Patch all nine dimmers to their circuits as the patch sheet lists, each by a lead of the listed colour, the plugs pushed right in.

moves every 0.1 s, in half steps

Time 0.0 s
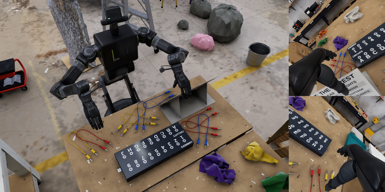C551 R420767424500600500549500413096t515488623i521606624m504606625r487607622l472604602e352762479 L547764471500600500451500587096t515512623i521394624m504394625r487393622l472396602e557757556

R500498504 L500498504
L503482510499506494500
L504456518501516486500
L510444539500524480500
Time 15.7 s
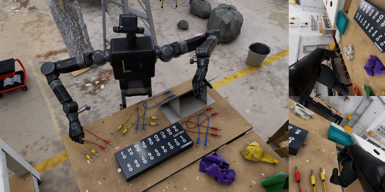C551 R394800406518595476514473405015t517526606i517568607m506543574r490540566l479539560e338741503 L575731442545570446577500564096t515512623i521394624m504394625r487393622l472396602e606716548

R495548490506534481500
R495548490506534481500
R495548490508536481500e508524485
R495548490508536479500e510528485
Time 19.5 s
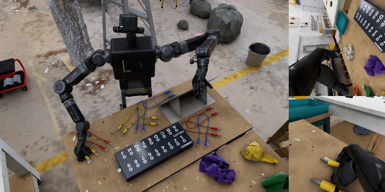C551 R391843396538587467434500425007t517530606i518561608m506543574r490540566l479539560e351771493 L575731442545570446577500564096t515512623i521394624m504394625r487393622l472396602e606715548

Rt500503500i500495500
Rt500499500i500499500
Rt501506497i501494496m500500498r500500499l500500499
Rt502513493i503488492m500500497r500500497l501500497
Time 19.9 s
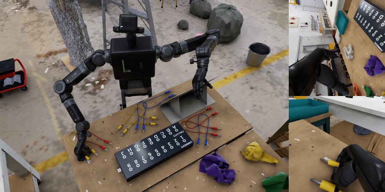C551 R391843396538587467434500425004t518532606i519558607m506543573r490540565l478539559e351771493 L575731442545570446577500564096t515512623i521394624m504394625r487393622l472396602e606715548

Rt502519491i503484490m500500497
Rm500500497r500500497l501501497
Ri500484490m500500497r500500497l501501497
Rm500500497
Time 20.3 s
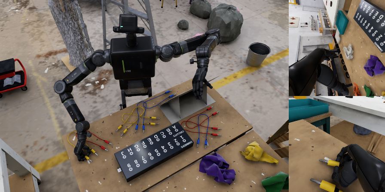C551 R391843396538587467434500425002t517534606i520558607m506544569r490540561l479540555e351771493 L575731442545570446577500564096t515512623i521394624m504394625r487393622l472396602e606715548

Rm500500497r500500497l500500498
hold
Rt503516491m500500497r500501497l500500498
R500482500500496500500
R500454498500488500500i502483490m500500497l500501498e480462498
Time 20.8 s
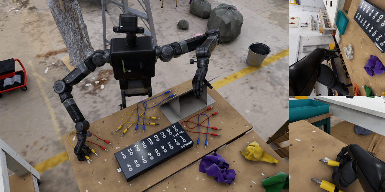C551 R391840396538587468435500424002t517534606i520558608m506544565r490541558l479540552e351771493 L575731442545570446577500564096t515512623i521394624m504394625r487393622l472396602e606715548

R498428502500478502500m500501498r499501499e468440503
R503414508500468502500e465428508
R506406515500462500500
R508398521498460500500m500501499r500501499l500501499
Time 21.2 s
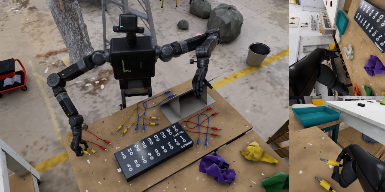C551 R392823399543587476453499412003t517534606i518558608m506545563r490542557l478541551e344757494 L575731442545570446577500564096t515512623i521394624m504394625r487393622l472396602e606715549

R511392531496458500500
R514386537496458500500
R517378542494460501500
R519374546492462499500
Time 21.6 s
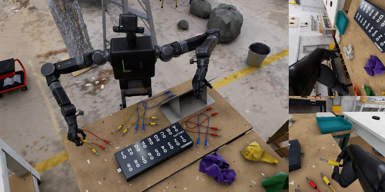C551 R395800407548587486479495402003t517534606i518558608m506545563r490542556l478542551e338742502 L575731442546570446577500564096t515512623i521394624m504394625r487393622l472396602e606715549

R519368548490464499500
R519366548490468499500
R519368550490470499500
R521368550490472499500
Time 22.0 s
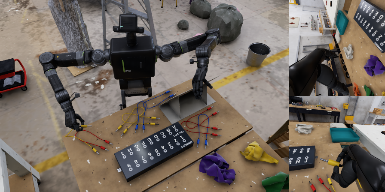C551 R398774417551586490500488401003t517534606i518558608m506545563r490542556l478542551e335729513 L575731442546570446577500564096t515512623i521394624m504394625r487393622l472396602e606715549

R519368550488476501500
R521366548486478503500e500480542
R519368546486478503500
R519370544486478505500
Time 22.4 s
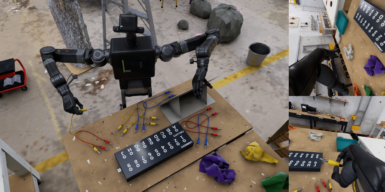C551 R402748428550586489516478404003t517534606i518558608m506545563r490542556l478542551e335724522 L575731443546570446577500564096t515512623i521394624m504394625r487393622l472396602e606715549

R516378539489480507500t501516491i504483489r500501500
R513392531489484507500
R510412523491486507500
R508430517493488507500
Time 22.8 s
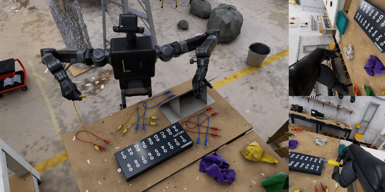C551 R404727434546588487527472408003t517534606i518558608m506545563r490543556l478542551e335725522 L575731442546570446577500564096t515512623i521394624m504394625r487393622l472396602e606715548

R507442513495490507500
R505450510496490504500
R505454508496492504500
R503458508495492507500
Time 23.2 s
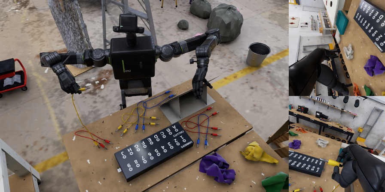C551 R405717437544589487534470411003t517534606i518558608m506545563r490543556l478542551e335727515 L575731442545570445577500564096t515512623i521394624m504394625r487393622l472396602e606715549

R505460506495492507500
R505460506495492507500
R504458504497494506500
R505458506497494506500
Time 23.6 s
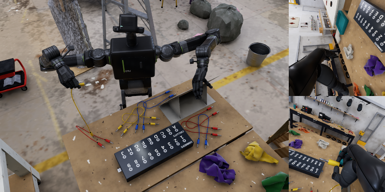C551 R406709438540590486540469414003t517534606i518558608m506545563r490543556l478542551e336728506 L575731442546570445577500564096t515512623i521394624m504394625r487393622l472396602e606715549

R507464505495492507500
R509474507495492507500
R513494505495490509500
R514516503495490509500
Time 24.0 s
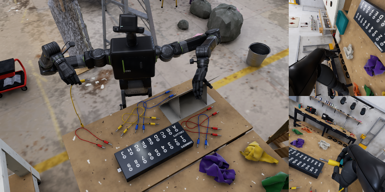C551 R408706440536592485547468418003t517534606i518558608m506545563r490543556l478542551e338728499 L575731442546570446577500564096t515512623i521394624m504394625r487393622l472396602e606715549

R516548498491486513500
R519574494490482517500
R531592489486476522500
R542596481484474524500
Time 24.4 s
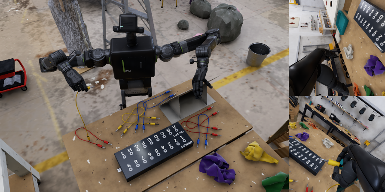C551 R412721439527595481561468428003t517534606i518558608m506545563r490543556l478542551e337729505 L575731443546570445577500564096t515512623i521394624m504394625r487393622l472396602e606715549

R554594474484472524500
R559590472484472524500
R563584471484472524500t501516491e516526442
R563578471484470524500e523526433
